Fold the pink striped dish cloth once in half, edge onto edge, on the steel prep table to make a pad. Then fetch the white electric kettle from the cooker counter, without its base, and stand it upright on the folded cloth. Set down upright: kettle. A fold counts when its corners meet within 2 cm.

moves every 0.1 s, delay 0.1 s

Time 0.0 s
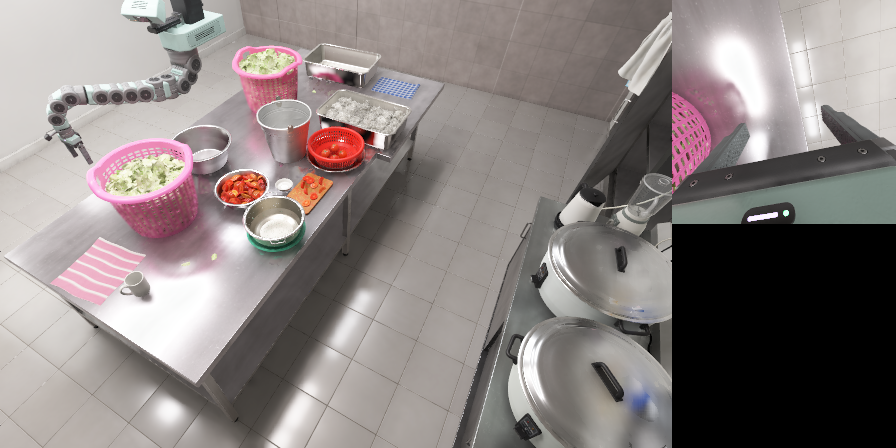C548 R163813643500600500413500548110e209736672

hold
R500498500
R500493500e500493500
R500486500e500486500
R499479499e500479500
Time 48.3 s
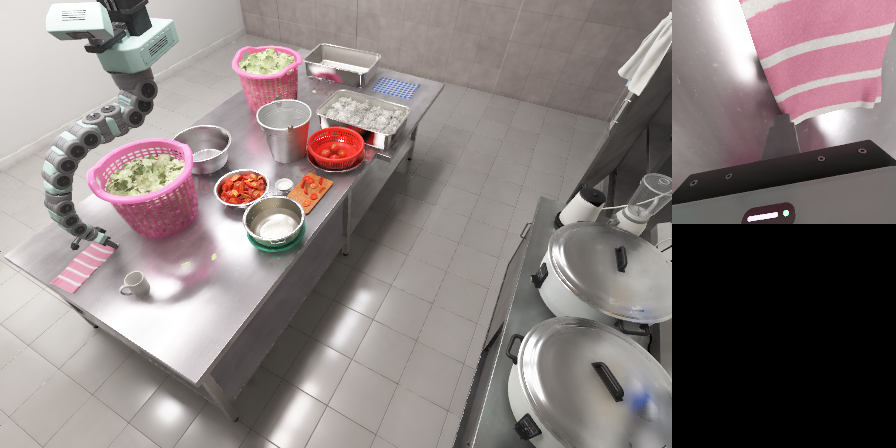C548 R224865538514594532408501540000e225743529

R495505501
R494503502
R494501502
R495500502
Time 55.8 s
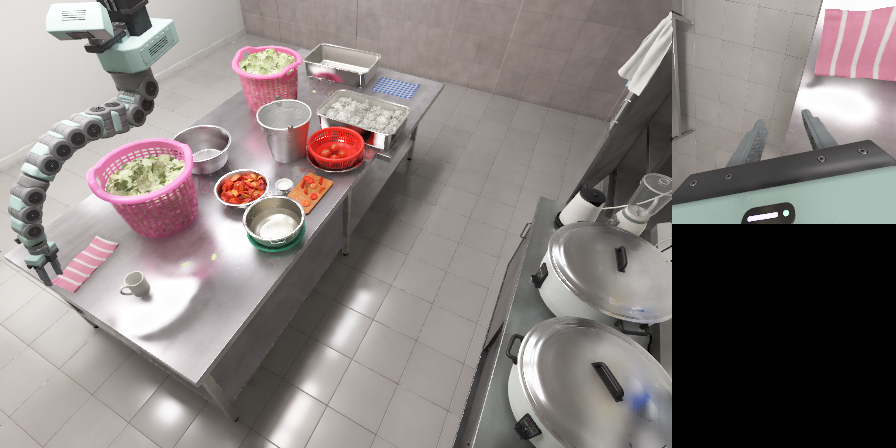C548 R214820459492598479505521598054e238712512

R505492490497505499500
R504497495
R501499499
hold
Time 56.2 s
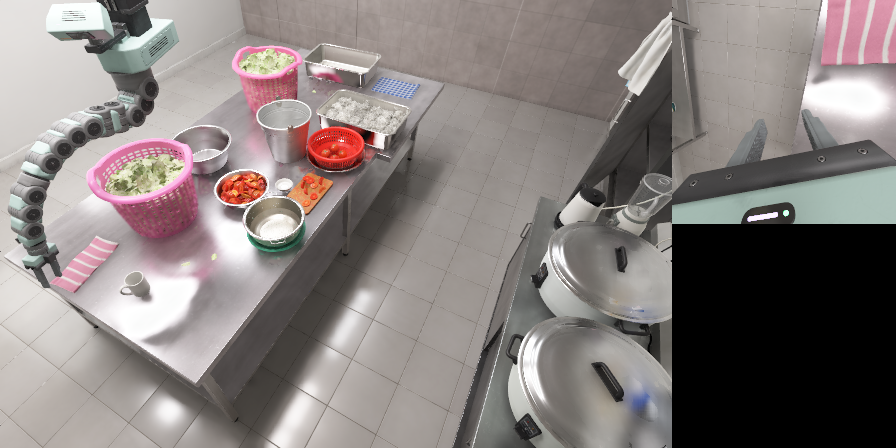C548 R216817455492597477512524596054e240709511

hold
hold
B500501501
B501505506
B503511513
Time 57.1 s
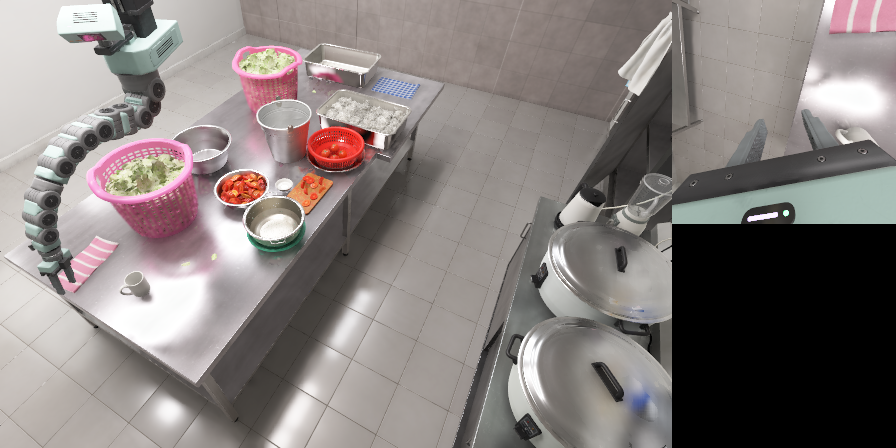C548 R239816446494597476504524597054e255709505

B510541549
B512546556
B513551561
B513555566
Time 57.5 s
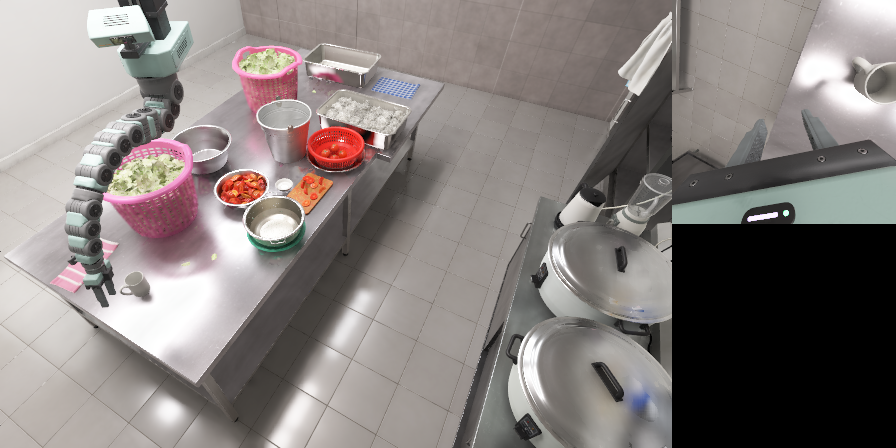C548 R289816432498597475489524596054e293709494

B514559571
B514562575
B515565578
B515567580
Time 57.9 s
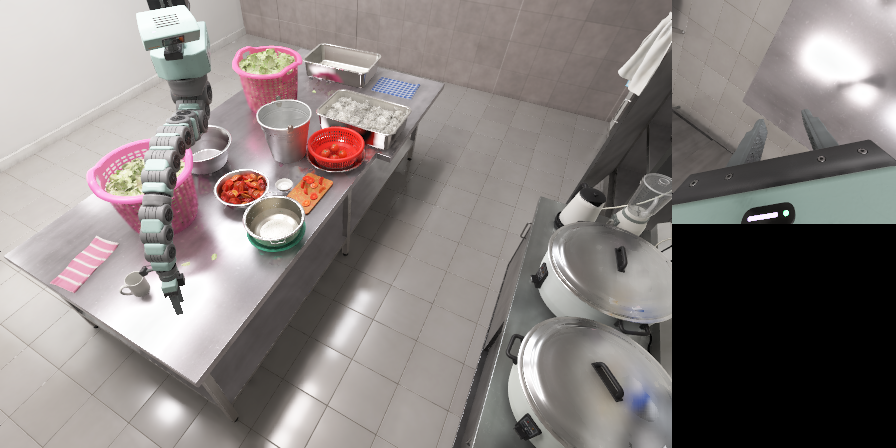C548 R362816426503597475468524592054e350709487

B515568581
B515569582
B515569583
B515568582
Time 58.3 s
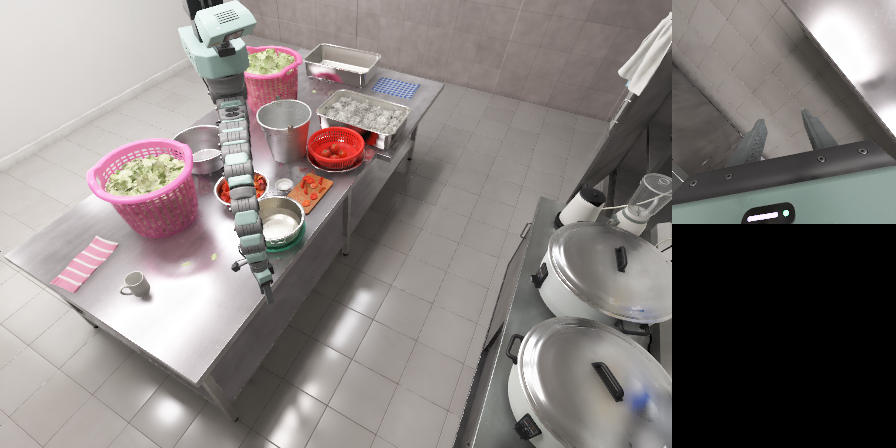C548 R443816439509597477446524581054e416709496

B515567581
B515566579
B514564576
B514560572
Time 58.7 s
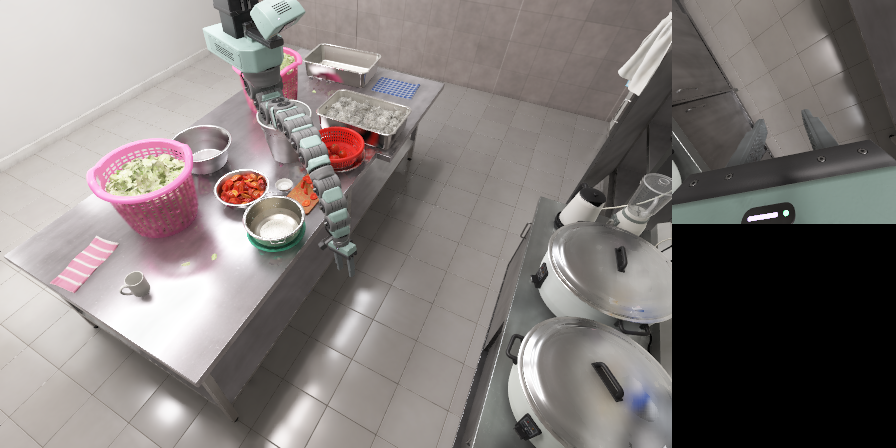C548 R517816472514597480428524565054e478709520

B513556568
B513553564
B512549559
B511544553
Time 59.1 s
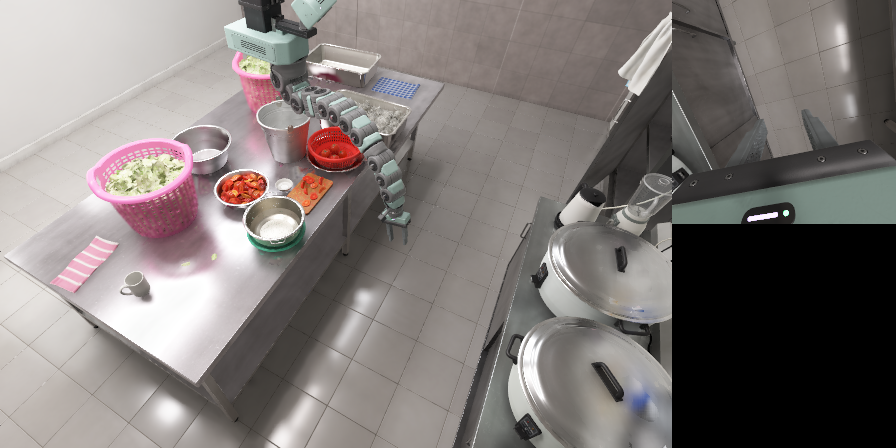C548 R571816512518597483417524549054e525709552

B510538546
B509532539
B507526532
B505520525
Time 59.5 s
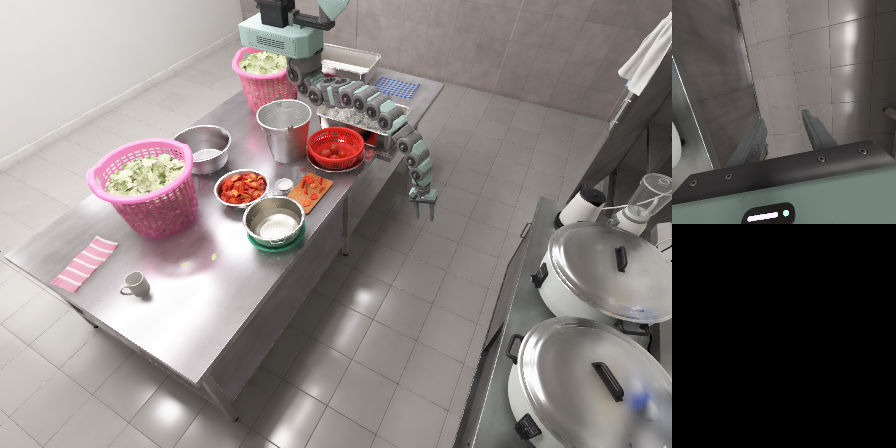C548 R602816543520597486411524538054e553709579

B504514517
B503508510
hold
B504502501
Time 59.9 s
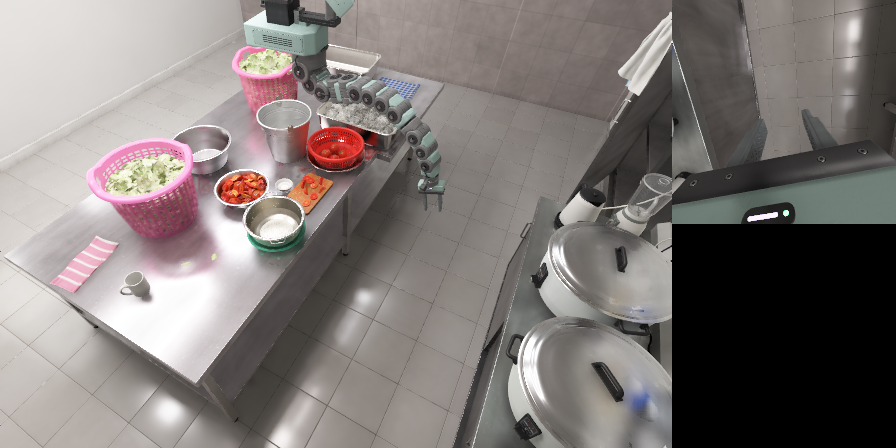C548 R612816555521597487409524534054e562709591

B510504501
B516507503
B522509504
B527511505
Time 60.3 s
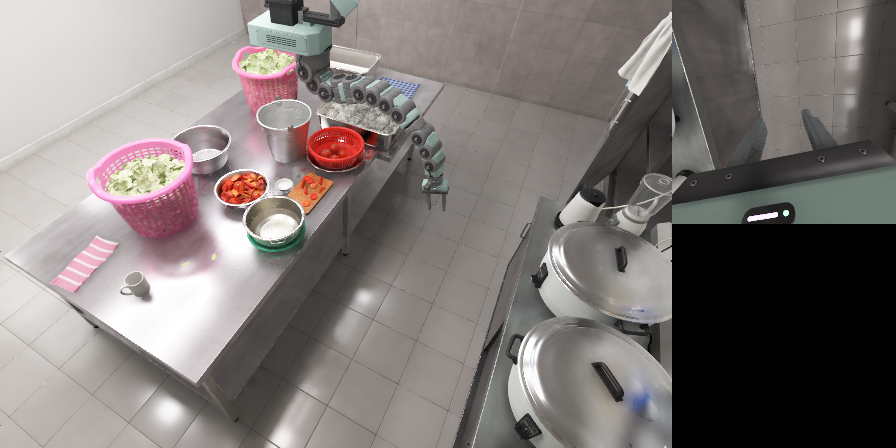C548 R617816556521597487409524533054e567709591

B532514507
B536516508
B541518508
B545520509
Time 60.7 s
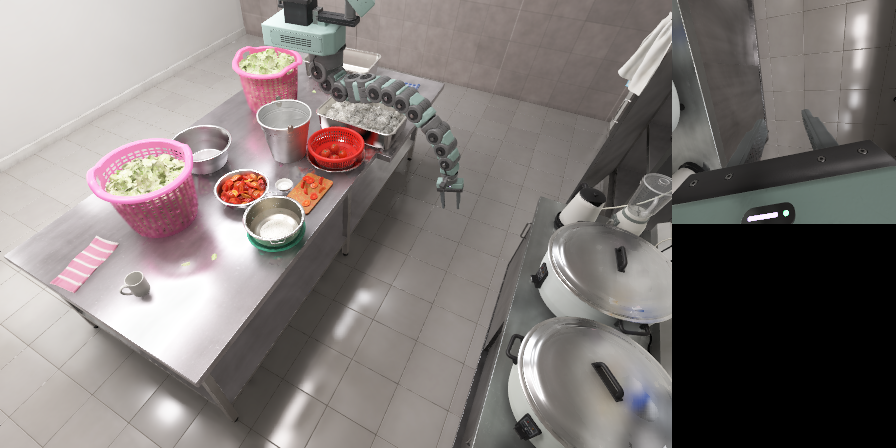C548 R636817559521597487408524531054e583709594

B549522510
B552523511
B556524511
B559525512
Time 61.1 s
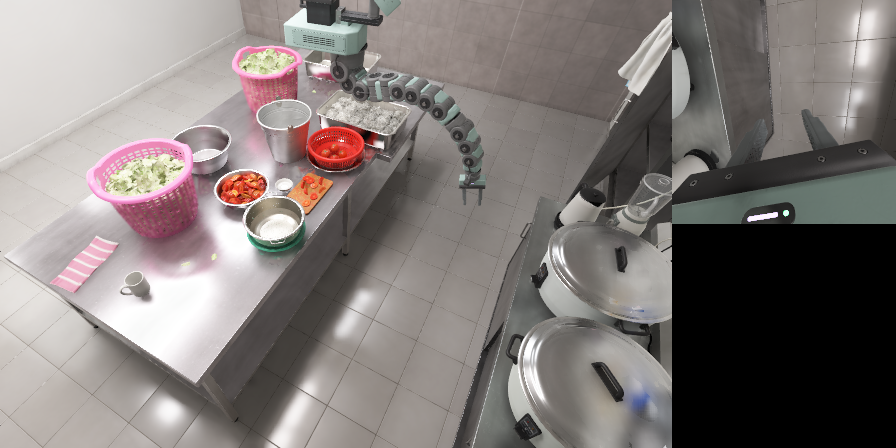C548 R663816565522597488407524528054e608709598

B561527512
B563528513
B565529513
B566529513
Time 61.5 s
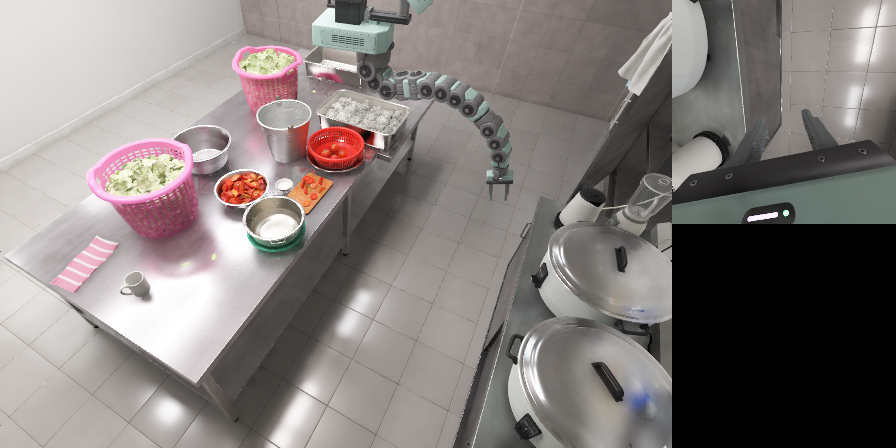C548 R697817574522597489406524525054e640709604

B567529514
B567529514
B567530514
B566529513
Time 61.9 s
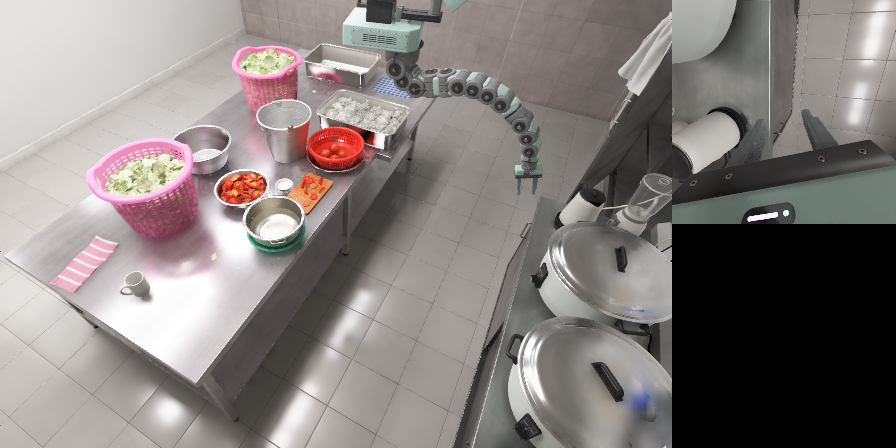C548 R733816584523597490405524521054e675709612

B565528513
B563528513
B561527512
B558526512
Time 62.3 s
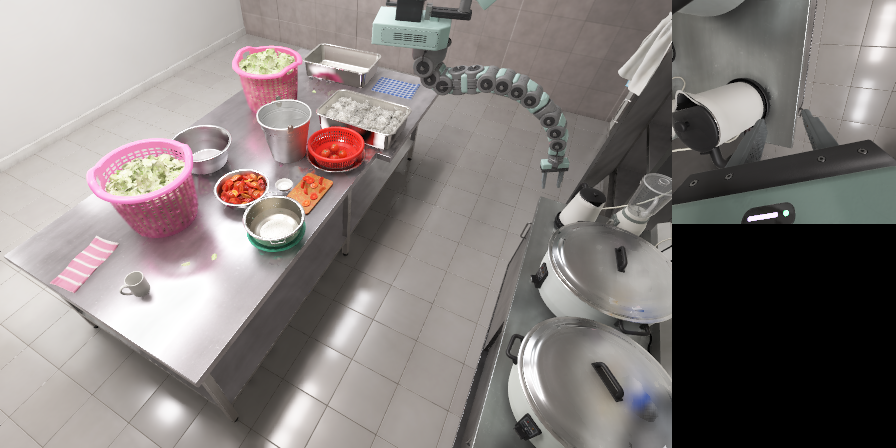C548 R767816596523597491405524517054e709709621

B556524511
B553523511
B549521510
B545520509
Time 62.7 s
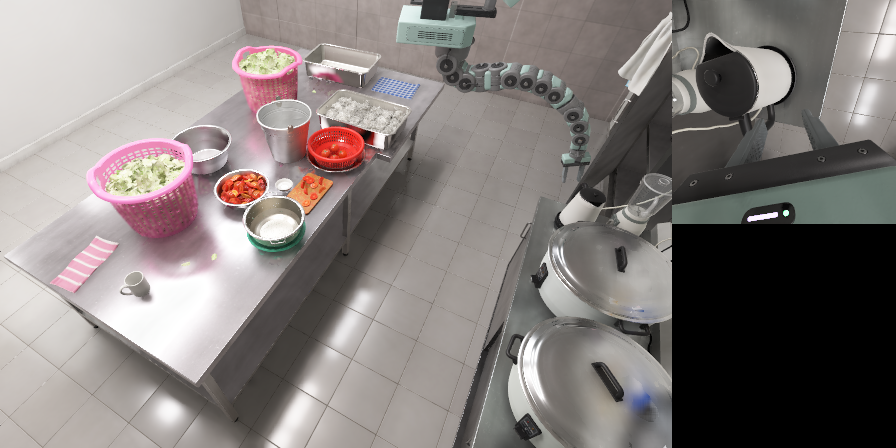C548 R796816606523597491404524514054e737709630

B540518508
B536516507
B531513506
B526511505
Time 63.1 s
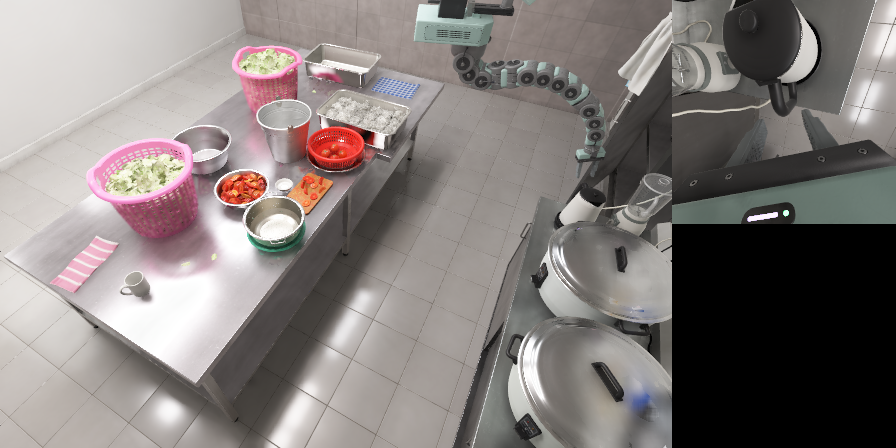C548 R816816615523597492404524512054e758709638

B521509505
B516507504
B510504502
hold
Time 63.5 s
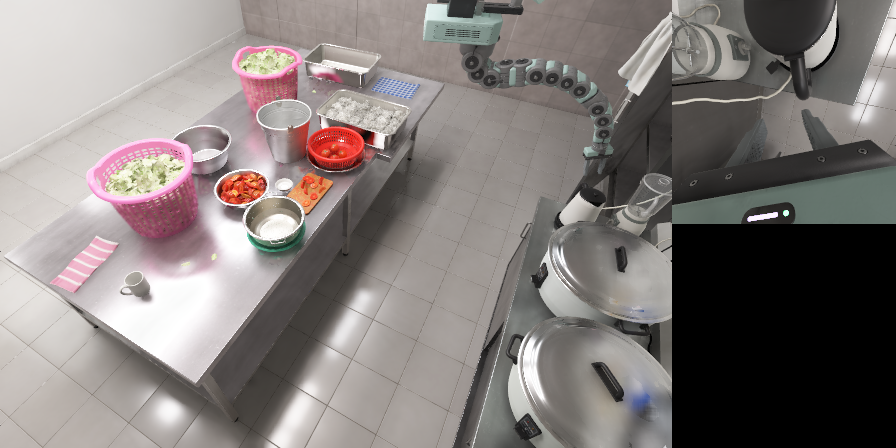C548 R827816619524597492404524510054e769709642

hold
hold
hold
R491499490500501499500
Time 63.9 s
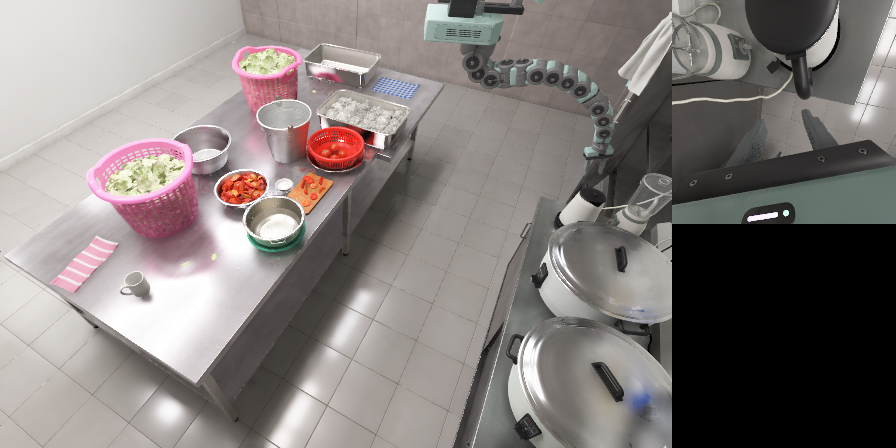C548 R827816619524597492404524510054e770709642

R482498480
R476498475500501499500
R478499477500502499500
R481500479500502499500
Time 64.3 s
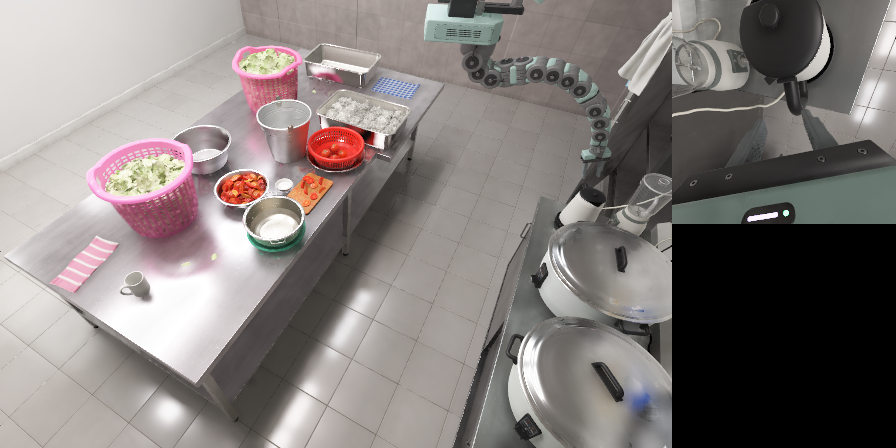C548 R820816612526596492404526512054e766706637

R490515483500501499500e492515490
R500532487e498540501
R506543492e504554510
R509544492
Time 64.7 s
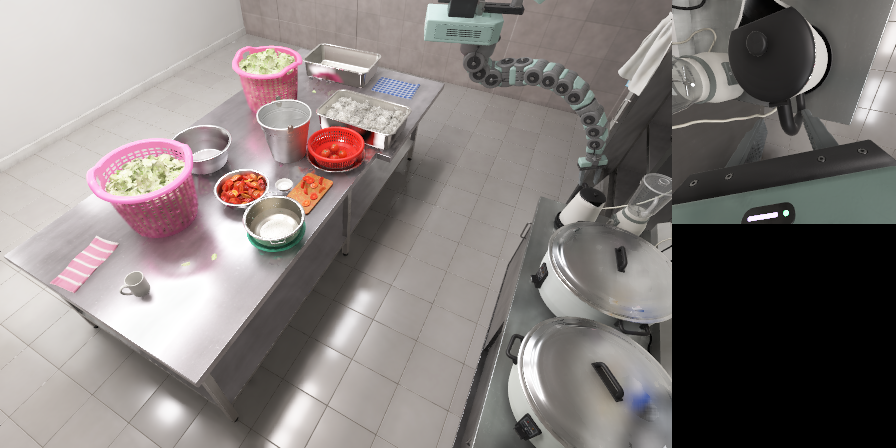C548 R817824605526596493405527513054e763712633

R510538494
R508530498
R507524499
R507519499
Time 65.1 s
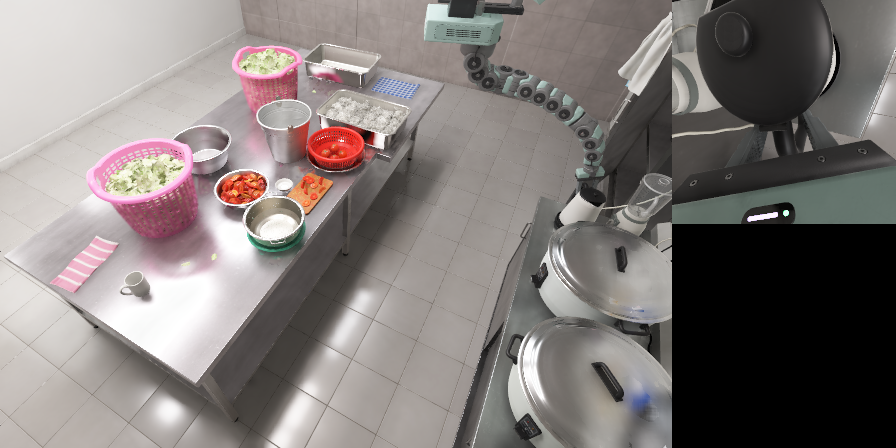C548 R820838603526596492404526513054e763735636

R503513500
hold
hold
R502500500499500499460
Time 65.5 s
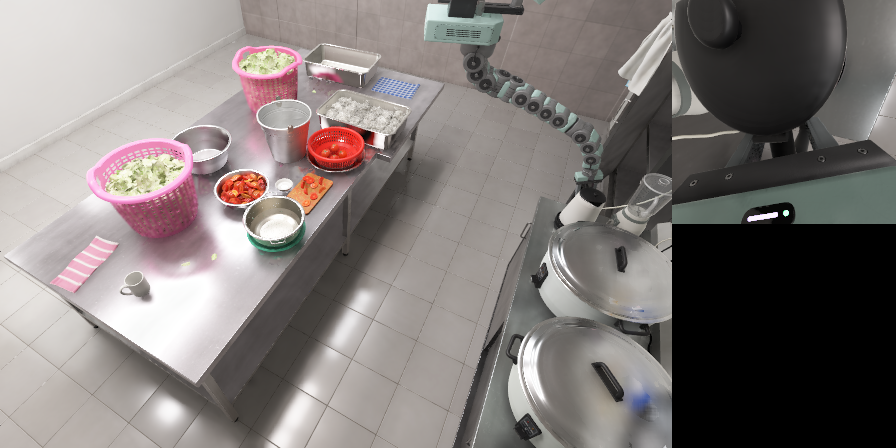C548 R821842603526596491405527513054e761746637

R501500500499500500460
R501500501500500500460
R500500500500500500460
R500500499500500500460
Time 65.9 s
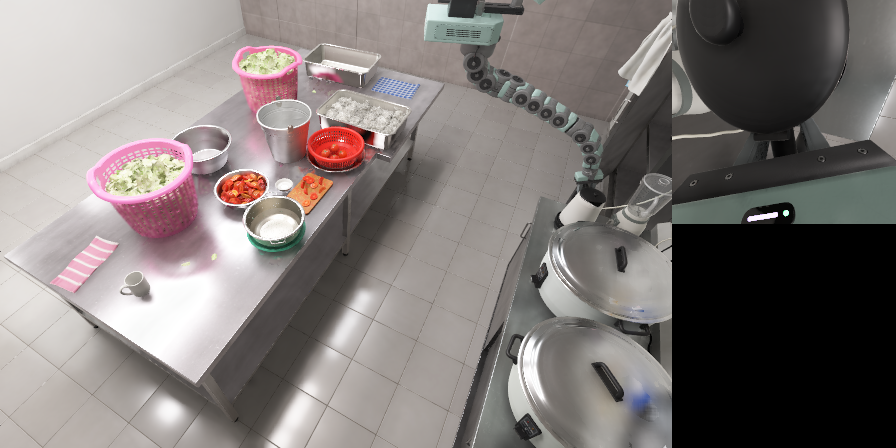C548 R822842603526596491405527513038e761745637

R500500500500500500467
R500500500
hold
hold
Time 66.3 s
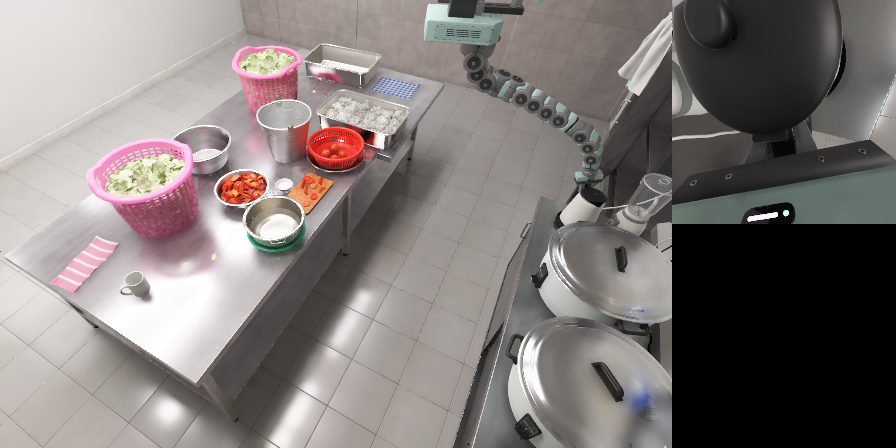C548 R821842603526596491405527513024e761745637

hold
R501497499498500500500
R500493498496500500500
R501484498
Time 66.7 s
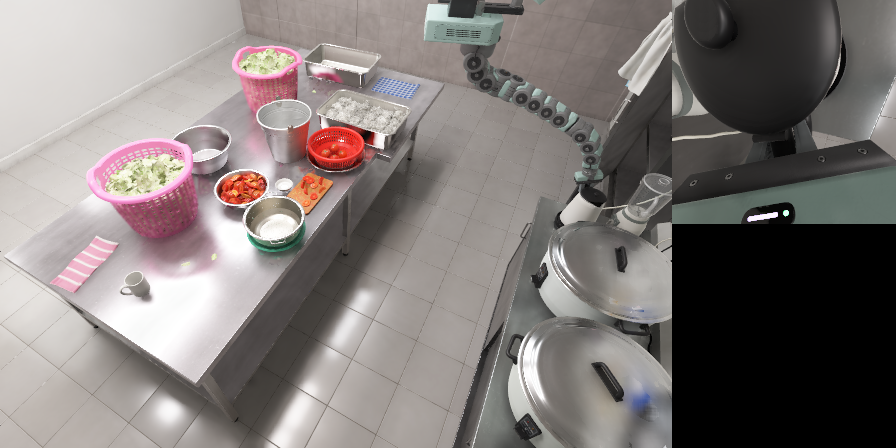C548 R821842603526596490405528513024e762745637

R501472498497499501500
R503461496
R505454496
R502449500
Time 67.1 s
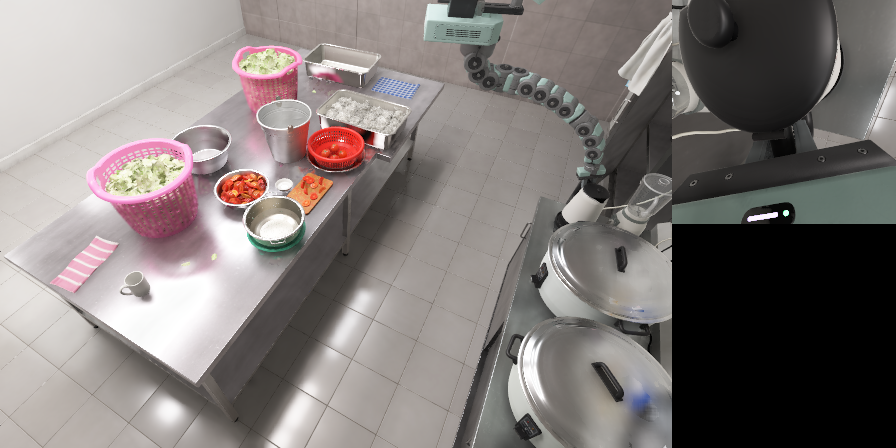C548 R821833602527596488405528512024e764732637

R502451499
R503460497
R503472498
R501485498
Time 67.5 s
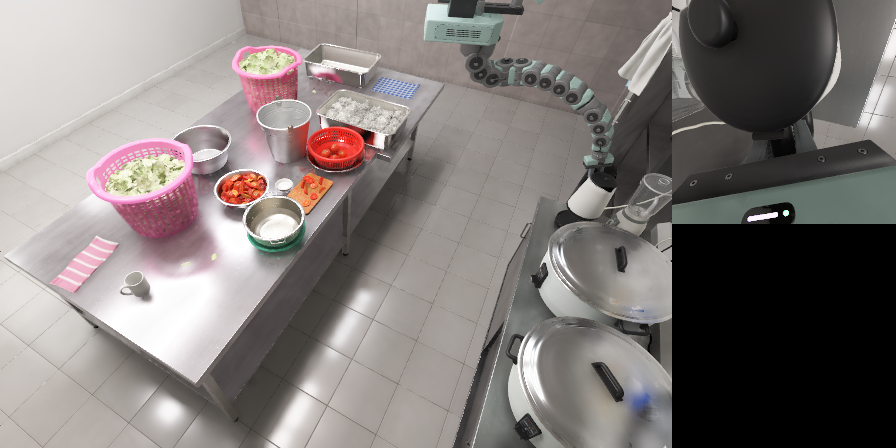C548 R821817603526596489405528512024e765714637

hold
hold
R502494497496500500500
hold
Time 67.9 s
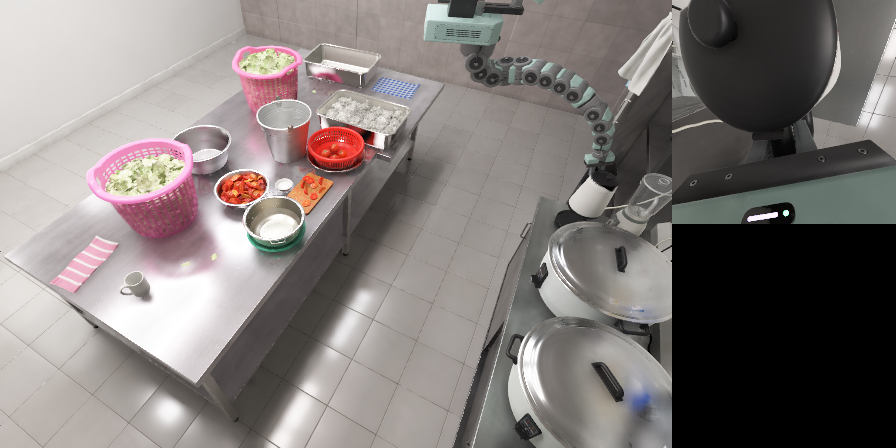C548 R821815603527596489405528512024e764712637

R503494498496500501500
R502495498
hold
R502494497496500501500
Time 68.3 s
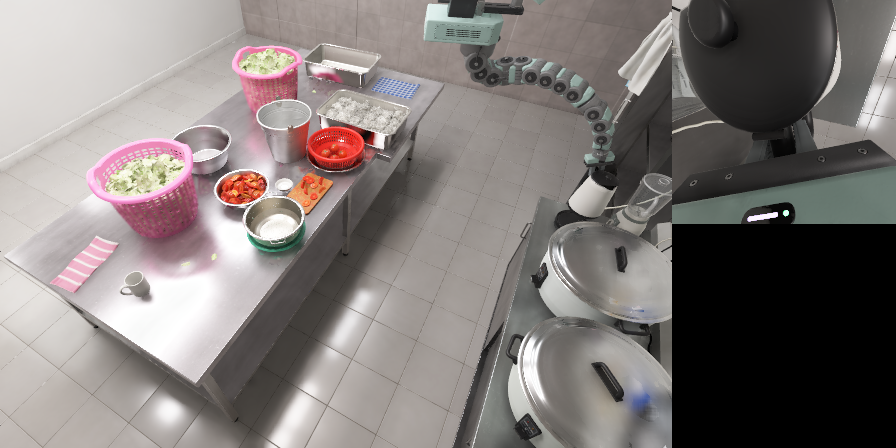C548 R821815603526596488405527512024e765712637

hold
hold
hold
R501495497
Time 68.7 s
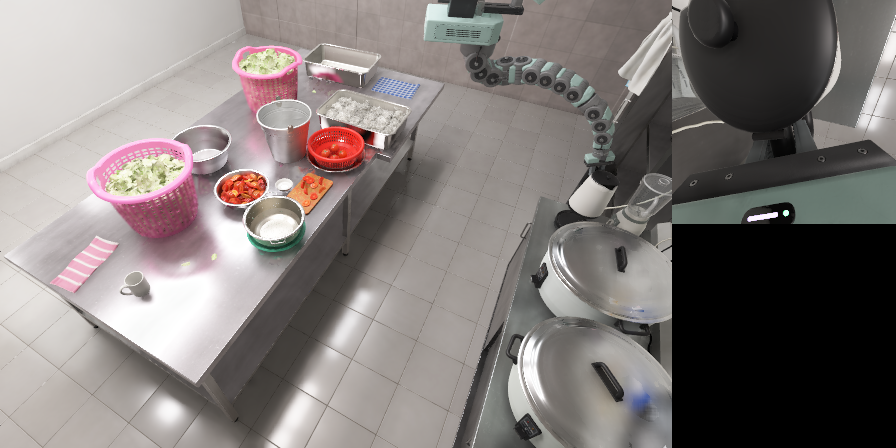C548 R821815603526596488405527512024e765712638

hold
B496498501
B491494502
B484489504
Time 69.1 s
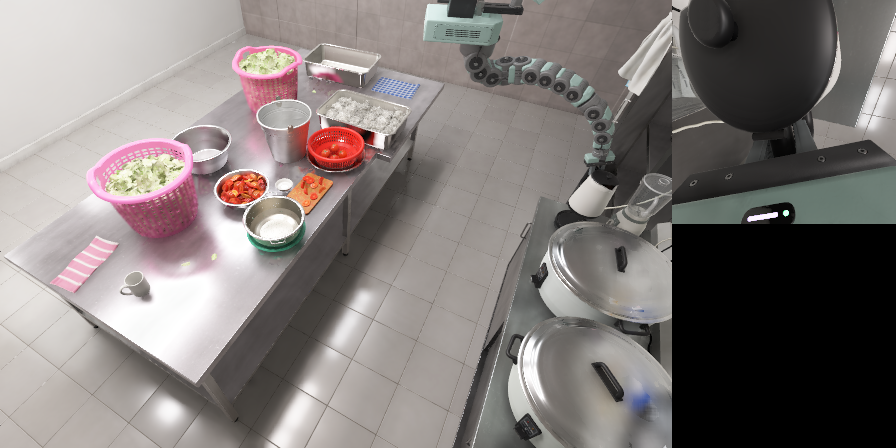C548 R821815603526596488405528511024e764712638

B477485506
B471481508
R500496498496500500500 B466477509
B461474510
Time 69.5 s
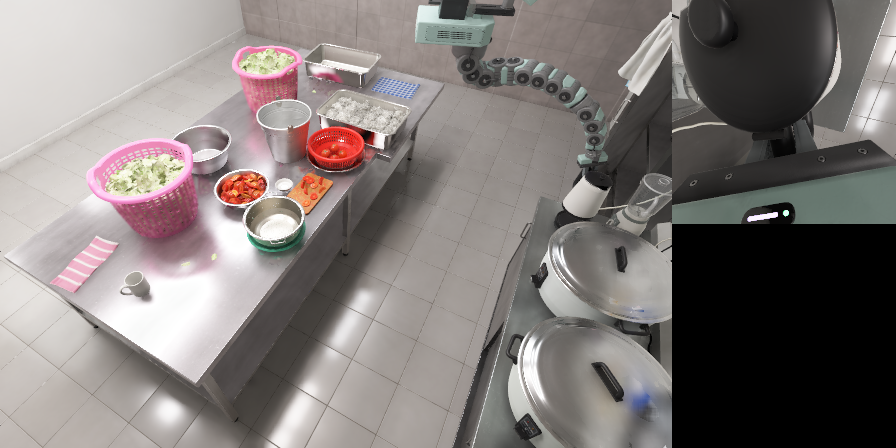C548 R810815602527596488404528509024e755711635

R502495498 B456471512
B452468513
B448465514
B445463515
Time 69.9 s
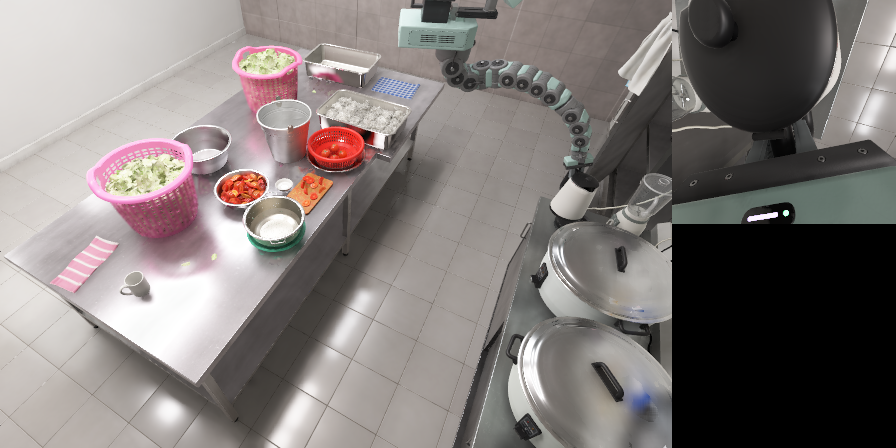C548 R792815599527596489404528506024e736711631

B443462515
R501495498497500501500 B442461515
B442460516
B442460516
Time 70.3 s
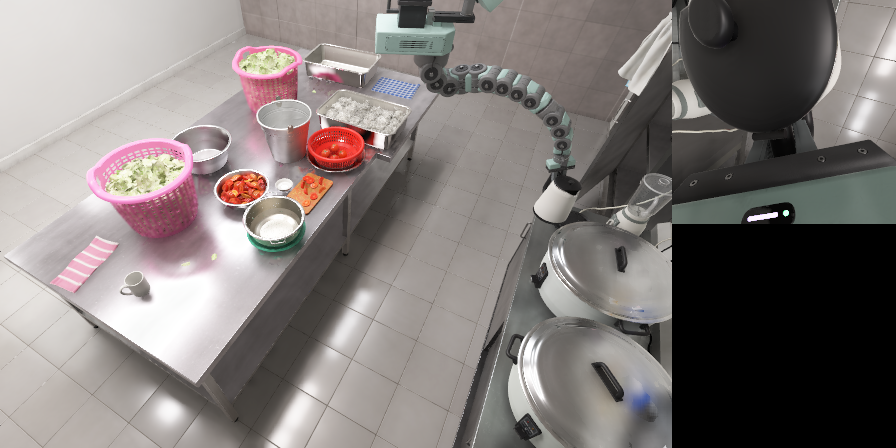C548 R768815594527596490404527502024e712711623

B442461516
B443462515
B446464514
B449466513
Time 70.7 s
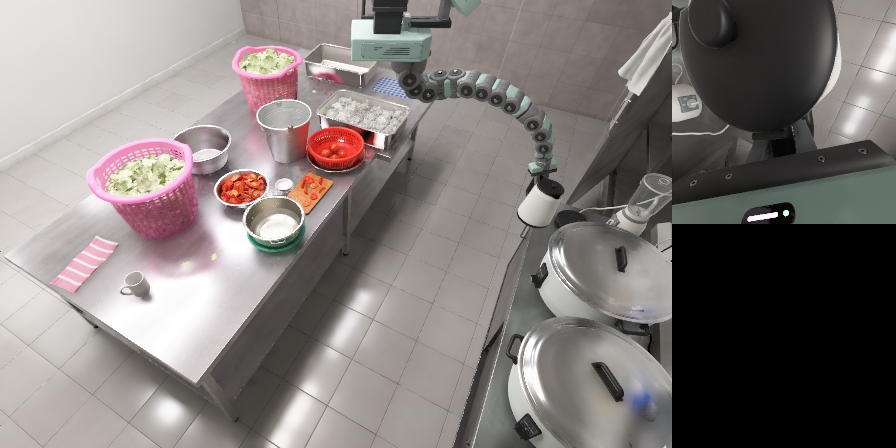C548 R746815588528596491404528497024e688712615

R501495498 B452468513
B456471512
B462474511
B467478509
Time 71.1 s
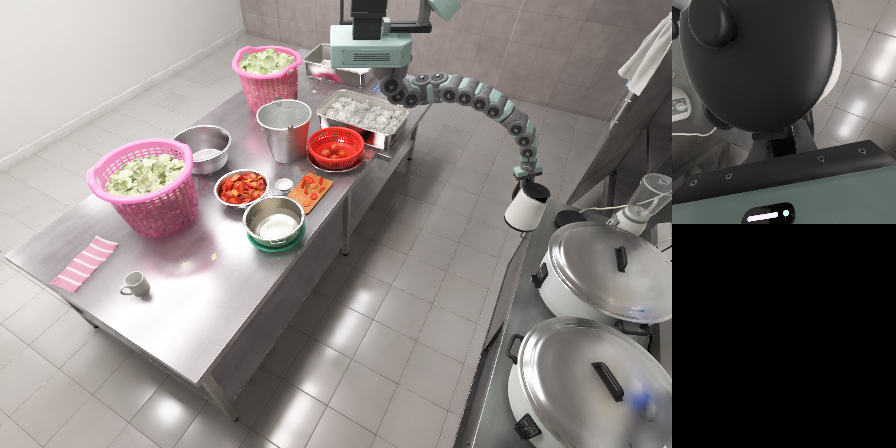C548 R727815582529595492404528493024e667711606

B472482507
B478486505
B485490504
B492494503
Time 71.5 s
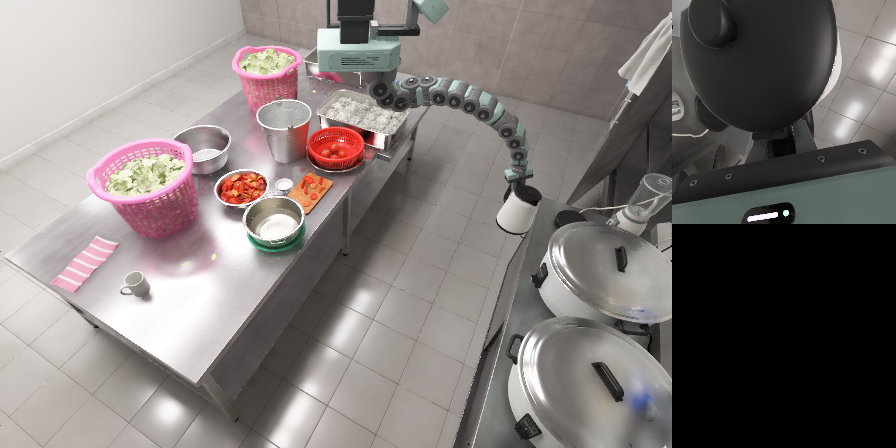C548 R717815578528596493404527492024e655711601

R504495499497500500500 B497498500
B500498496
B500496492
B499494488
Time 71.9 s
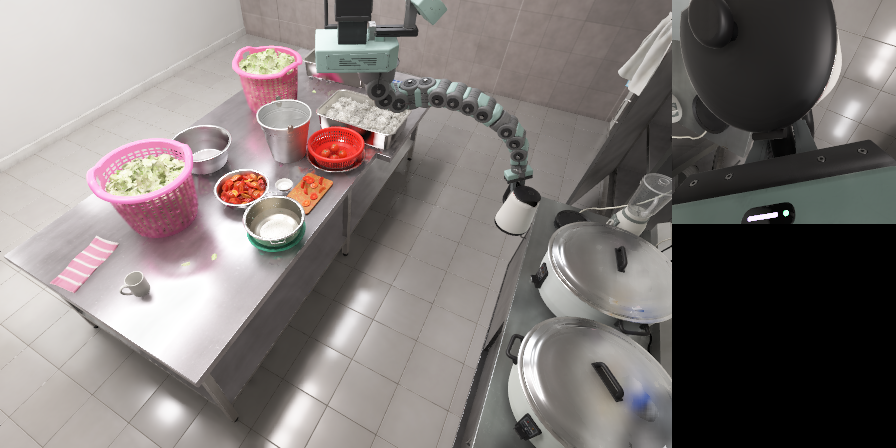C548 R716815576528596493404527492024e654712599

B498492483
B498490478
R502495497 B498487474
B497485469
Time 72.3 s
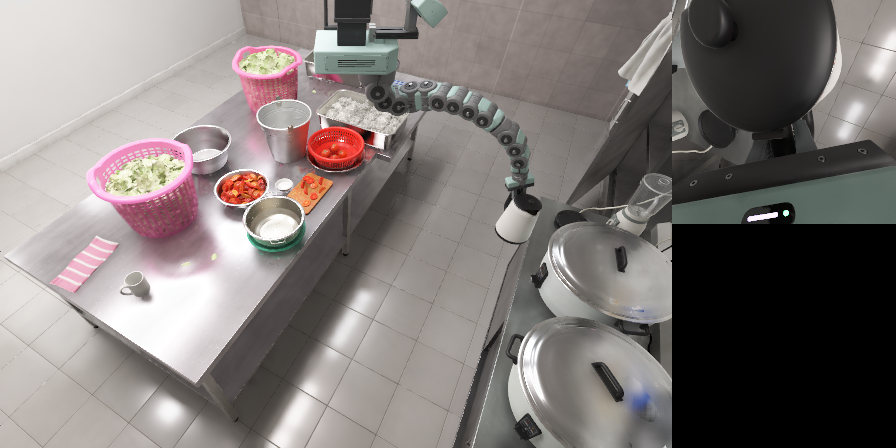C548 R712815561528596491404528497024e652712589

B497483465
B496482461
B496480457
B496478452
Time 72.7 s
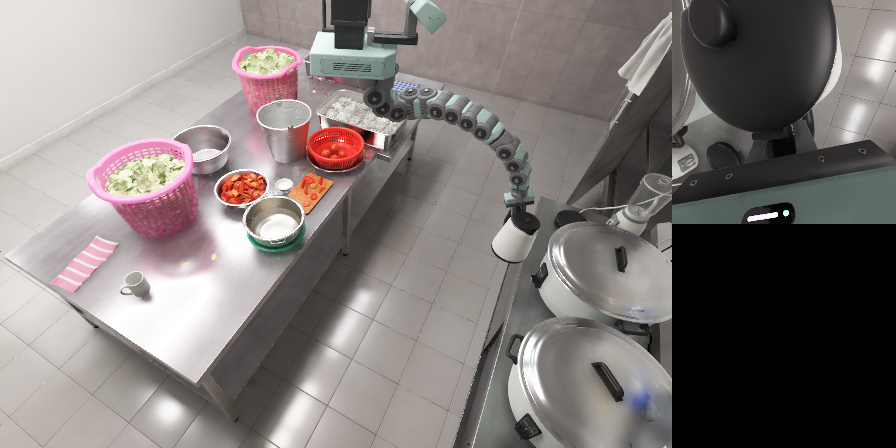C548 R702815532526596488404527509024e646712567

R502496497496499499500 B495476448
B495474445
R499495498497501501500 B494472442
B494471439
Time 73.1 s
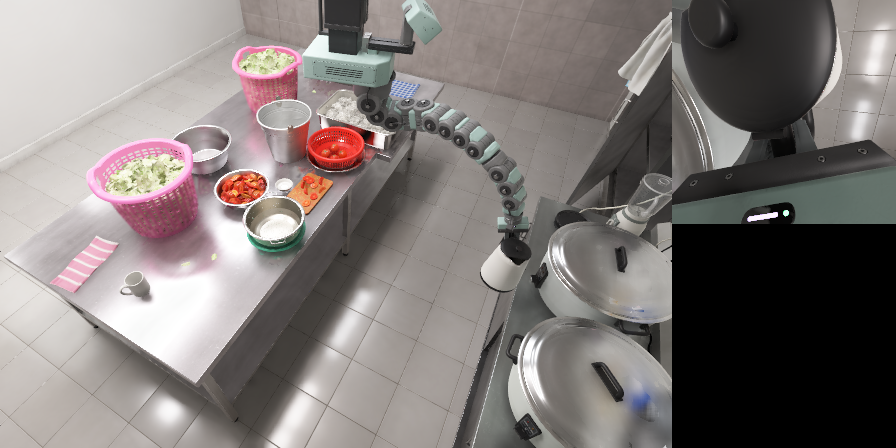C548 R682815492523596484407526524024e633712537

B494470435
R499496500 B493469432
B493467429
B492465426
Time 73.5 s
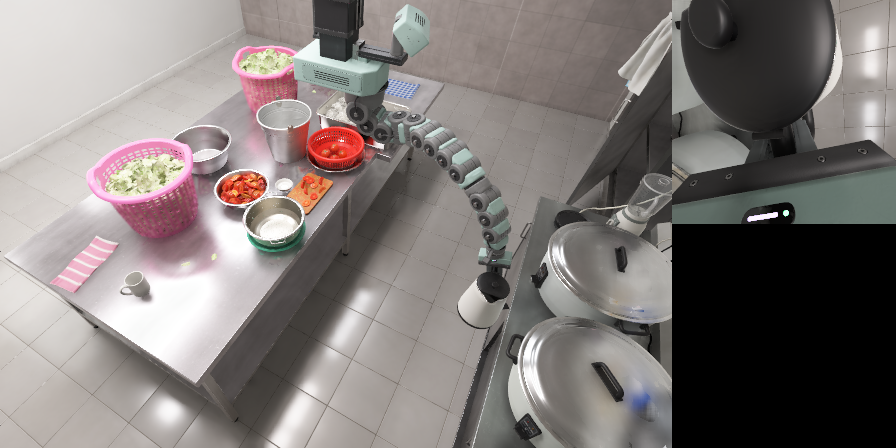C548 R649815447522595479414529541024e610712503

B492464424
R501496498497500501500 B492464423
B492463421
B491462418
